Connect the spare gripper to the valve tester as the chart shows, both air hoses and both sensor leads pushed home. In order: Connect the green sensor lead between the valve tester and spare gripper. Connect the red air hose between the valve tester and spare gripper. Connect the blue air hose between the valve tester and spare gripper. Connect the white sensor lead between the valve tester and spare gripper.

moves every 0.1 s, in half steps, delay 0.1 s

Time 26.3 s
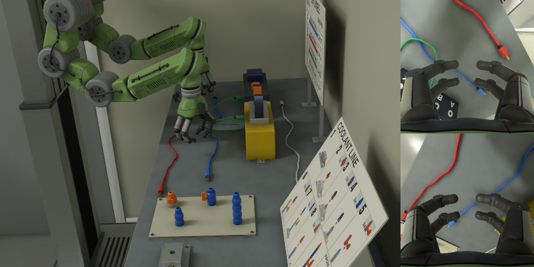C526 R479683610500600501583499556028t518478631i518522631m482522630r482478631e410643638 L481683718500600500423500564028t519522630i518478631m482478630r482522631e410639740

R447518392500548500500e487506480 L458520517500450500500
R439520398498548499500e485508481 L456522516500450500500
R432522405498548501500 L455522518500450500500
R435522418498546501500 L454522520500454500500
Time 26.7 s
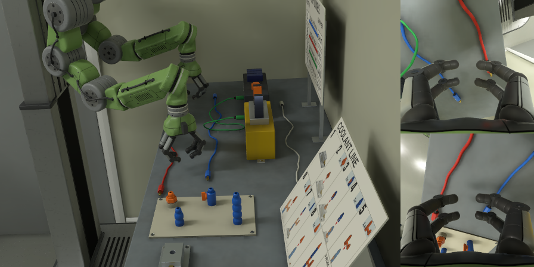C526 R469687591501600501596499529028t518478631i518522631m482522630r482478631e407644634 L473687721500600500407500536028t519522630i518478631m482478630r482522631e400639743

R441522430498542501500 L456524520499458502500
R453520448498536501500 L463520518499466502500
R465516464498528501500 L470514516500476500500
R478510483498516499500 L481508509500488500500
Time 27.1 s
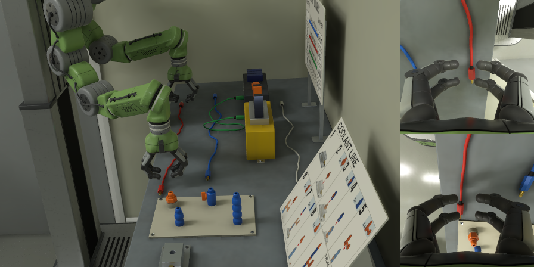C526 R457691578500600501600500500028t518478631i518522631m482522630r482478631e405647631 L465691724500600500400500509028t519522630i518478631m482478630r482522631e391639746

R491508495 L490510505
hold
R500502500499500502500
R498500501
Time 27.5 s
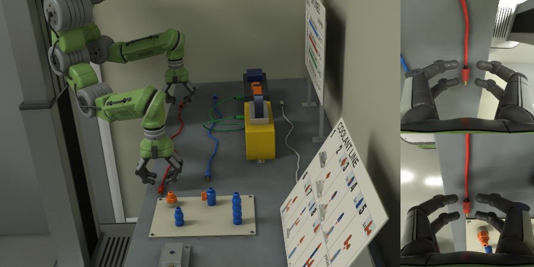C526 R456693576501600500600499496028t518478631i518522631m482522630r482478631e405647631 L464693725500600500400500505028t519522630i518478631m482478630r482522631e390639746

hold
L498500499
R496510505 L500512500
R497524510498502499500 L502526501
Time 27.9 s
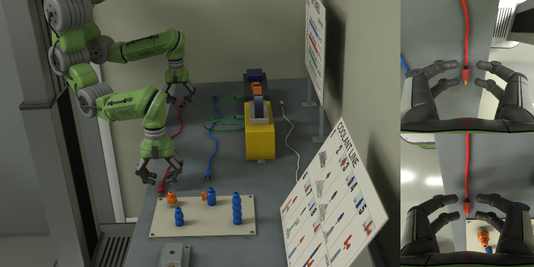C526 R456694577500600500600500495028t518478631i518522631m482522630r482478631e405648632 L464694725500600500400500506028t519522630i518478631m482478630r482522631e390640746

R498530508 L504532501
R499526504 L502528501501500498500
R499518502 L500520500
R498508501 L498510499
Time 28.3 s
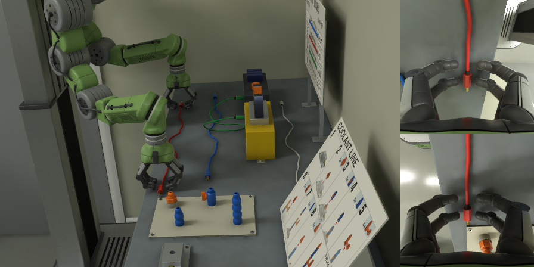C526 R456699578500600500600500494028t518478631i518522631m482522630r482478631e404650633 L464699725500600500400500506028t519522630i518478631m482478630r482522631e390642746

R498502501
hold
hold
Rt500502500i500499500m500499500r500502500 Lt500497500i500502500m500502500r500498500
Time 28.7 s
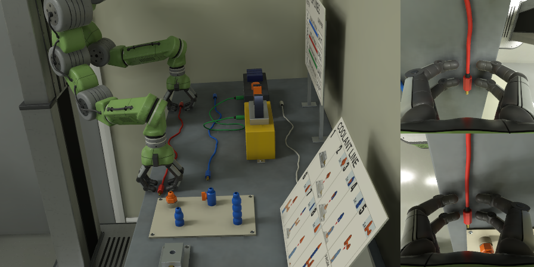C526 R455700578500600500600500495028t518478631i518522630m482522630r482478630e404650633 L464700725500600500400500506028t519522630i518478631m482478630r482522630e390642746

Rt500505500i500495500m500495500r500505500 Lt500494500i500505500m500505500r500495500
Rt500505500 Lt500494500
Rt500504500i500495500m500495500r500505500 Li500505500m500505500r500495500
Ri500495500m500495500r500505500 Lt500498500i500505500m500505500r500495500
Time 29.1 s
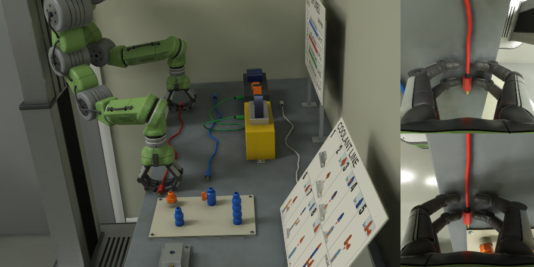C526 R455700578500600500600500495019t518483630i518517630m482518630r482483630e404650633 L464700725500600500400500506017t519516630i518483631m482483630r482517630e390642746

Rt500502500i500495500m500495500r500505500 Lt500498500i500505500m500505500r500495500
Rt500502500i500495500m500495500r500505500 Lt500498500i500505500m500505500r500495500
Rt500503500i500495500m500501500r500499500 Lt500497500i500505500m500499500r500501500
Rt500504500i500495500m500501500r500499500 Lt500497500i500505500m500499500r500501500
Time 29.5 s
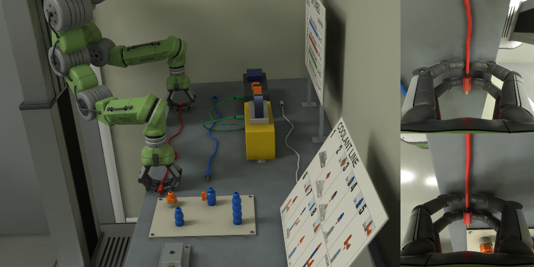C526 R455700578500600500600500495010t518486630i518511630m482515631r482485631e404650633 L464700725500600500400500506008t519513630i518489631m482485631r482515631e390642746

Rt500504500i500495500 Lt500496500i500505500
Rt500504500i500495500 Lt500496500i500505500
Rt500504500i500495500 Lt500496500i500505500
Rt500504500i500495500 L498502501t500496500i500506500
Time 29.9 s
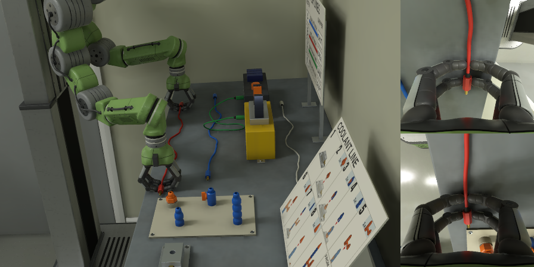C526 R456700578500600500600500495004t518489631i518508631m482516631r482484631e404650633 L464700725500600500400500506003t519511631i518492631m482485631r482516631e390642746

Rt500504500i500499500 Lt500499499i500503498m500503499r500497499
Rt500504496i500492495m500492496r500508496 Lt500493495i500512492m500512494r500488494
Rt500510493i500483489m500484491r500516491 Lt500487490i500520485m500520488r500480488
Rt500515489i500476482m500477485r500523485 Lt500485489i500523482m500522485r500477485
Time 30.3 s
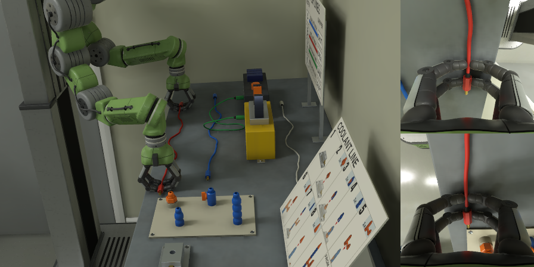C526 R455700578500600500600500495002t518490630i518507630m482513630r482486630e404650633 L464700725500600500400500506001t519510630i518493630m482487630r482514630e390642746

Li500522484
Rm500479487 Lr500479486
Lm500521487
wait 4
R502500501
hold
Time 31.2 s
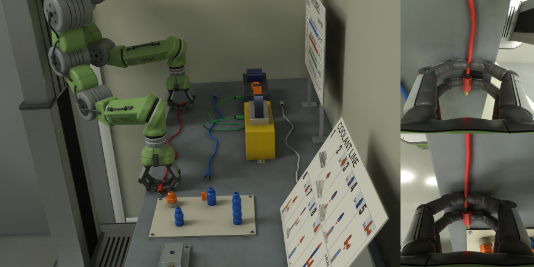C526 R456700578500600500600500495000t518491630i518507630m482512629r482487629e404650633 L464700725500600500400500506000t519510630i518494630m482487629r482513629e390642746

hold
R505476506500490500500 L502476501500510500500e507504498
R512456514500478500500e502492499 L508456500500522500500e516496496
R528454531500464500500 L525454499500536500500
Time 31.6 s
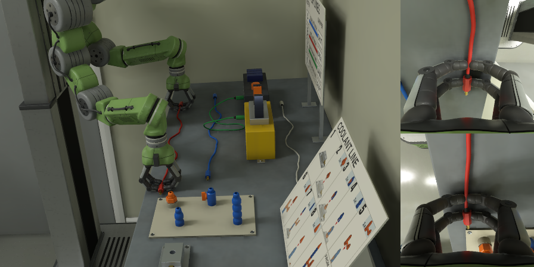C526 R457697578500600500600500499000t518491630i518507630m482512629r482487629e404649633 L465697725500600500401500510000t519510630i518494630m482487629r482513629e391642746

R540468547500452500500 L536466498500546500500
R549476559500446500500 L545474497500552500500
R550482563500444500500 L547482497502554501500
R551484561500444500500 L549486498500554500500
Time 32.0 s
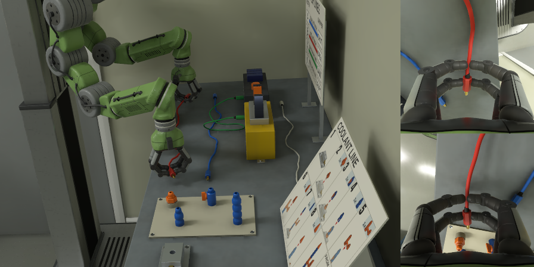C526 R467690590500600499592500538000t518491630i518507630m482512629r482487629e407647635 L474690724500600500412500547000t519510630i518494630m482487629r482513629e401641743

R553486560500446500500 L548486500500554500500
R554488558502446501500 L548486500500552500500
R556486556502446499500 L548488500500552500500
R556488556502444499500 L550490500500554500500
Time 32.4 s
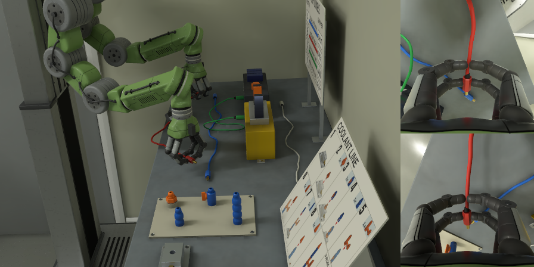C526 R477688600499600499574501568000t518491630i518507630m482512629r482487629e412644635 L483688724499600500433499574000t519510630i518494630m482487629r482513629e412641741

R559490555501444498500 L552490501499554498500
R559492555500446500500 L554490501499552498500
R561492554500446500500e543472504 L556492500500552500500e559506491
R563496548500450500500 L560494501499552502500
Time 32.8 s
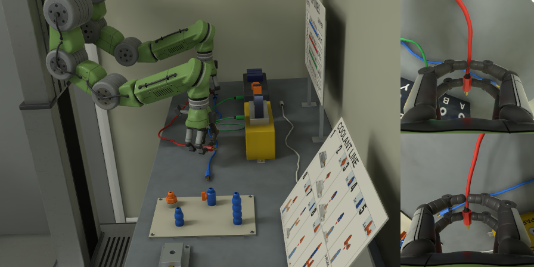C526 R490687612499600499542501591000t518491630i518507630m482512629r482487629e420640636 L495686724500600500466500594000t519510630i518494630m482487629r482513629e423642739

R561500541502454499500 L560500501499550502500
R548506529502464501500 L549504502499540502500
R532506520500474500500 L533504501500528500500
R518504510501486498500 L519502499500514500500
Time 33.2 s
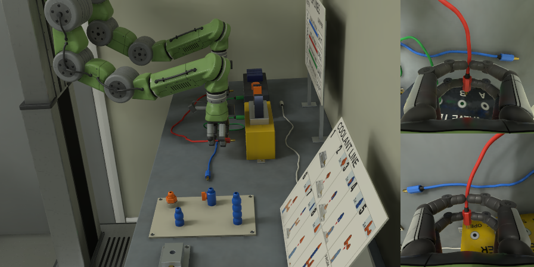C526 R502688620498600499510501599000t518491630i518507630m482512629r482487629e429637637 L507687724497600500499500600000t519509630i518494630m482487629r482513629e434640737

R510498503 L510500501
L504498501
L500498500501500498500
L498498499
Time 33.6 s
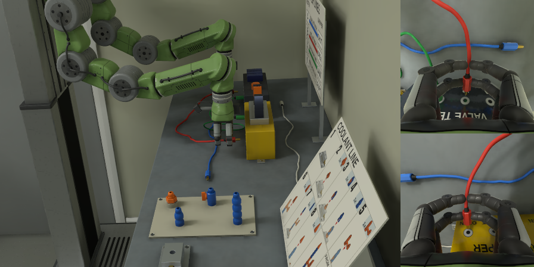C526 R504688620499600500508500600000t518491630i518507630m482512629r482487629e430637637 L509687724497600500501500600000t519509630i518494630m482487629r482513629e436640737

hold
R500498500 L500498500
R508494500499500502500 L506496500498502499500
R515490500501502502500 L513494500
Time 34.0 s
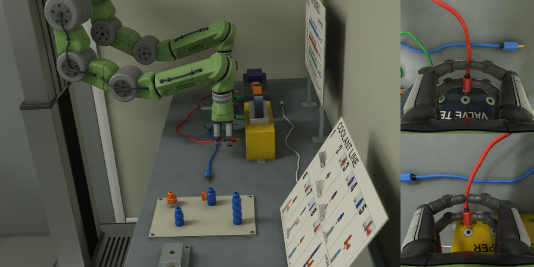C526 R505687620498600500508500600000t518491630i518507630m482512629r482487629e431637637 L510687724497600500502500600000t519509630i518493630m482487629r482513629e437640737

R513492500 L515494500
L515496498500502500500
R502502501 L513500500
R504504499 L508502500
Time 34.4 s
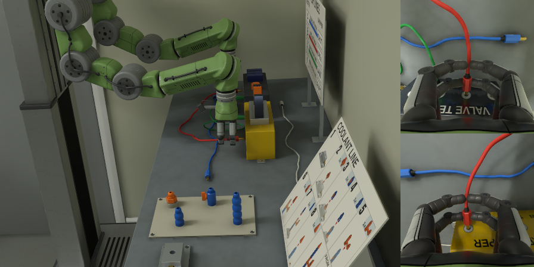C526 R507687620498600501509500600000t518491630i518507630m482512629r482487629e433636636 L513687723497600500503500600000t519509630i518493630m482487629r482513629e440639736

R506506500 L506506502
R506506500 L506504500
R506504502 L506504500
R506500500 L506502500
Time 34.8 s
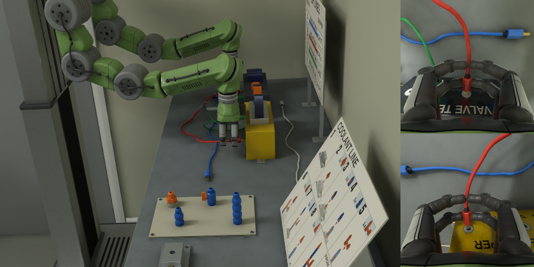C526 R508689620498600501509500600000t518491630i518507630m482512629r482487629e435636636 L515688723497600500503500600000t519509630i518493630m482487629r482513629e441639736

R510498501 L510498501
R515498500 L515496498r500479487
R519498499 L520496497
R523498499 L521498498
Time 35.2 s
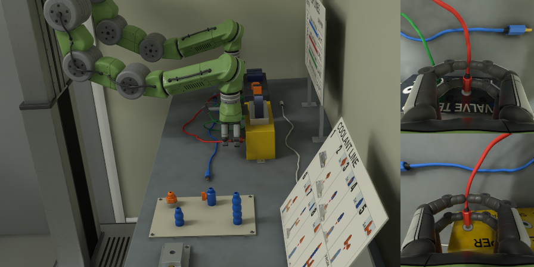C526 R511689620498600501509500600000t518491630i518506630m482512629r482487629e437635636 L517688723497600500503500600000t519509630i518493630m482488629r482513629e444638736

R521498498 L523498499
R526496497r500522487 L526496497
R523498499 L521498498
hold
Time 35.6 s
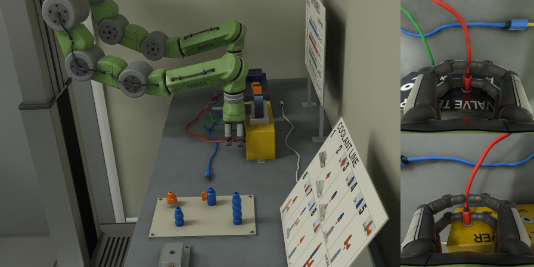C526 R512688620498600501509500600000t518491630i518507630m482512629r482487629e440634635 L518688723497600500503500600000t519509630i518494630m482488629r482513629e446637736

R504500499 L507498498
R494500500 L496498499
R494500500r500522486 L496498501
hold
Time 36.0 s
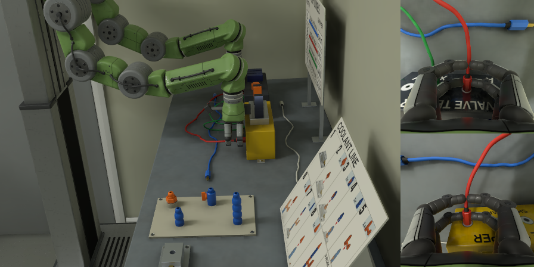C526 R512688620498600500509500600000t518491630i518507630m482512629r482487629e438635636 L518688723497600500503500600000t519509630i518493630m482487629r482513629e444637736

hold
L498496499
hold
hold
Rt500512492i500480486m500482489r500520488 Lt499488491i500519486m500519488r500481488
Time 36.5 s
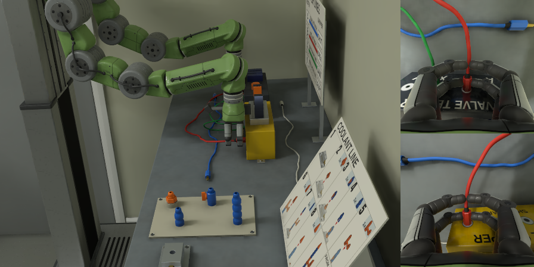C526 R512688620498600500509500600000t518491630i518507630m482512629r482487629e438635636 L518688723497600500503500600000t519510630i518493630m482488629r482513629e444637736

Rt500503496i500492493m500491495r500511494 Lt499496496i500508494m500509495r500490495
Rt500494500i500507500m500503501r500499500 Lt500506500i500493499m500498500r500502500
Rt500490501i500512501m500507502r500495501 Lt500509501i500488501m500494501r500506501
R496500501t500490501i500514501m500507502r500494501 Lt500510501i500486501m500493501r500506501
Rm500507502r500494501 Lt500506501i500490501m500493501r500505501
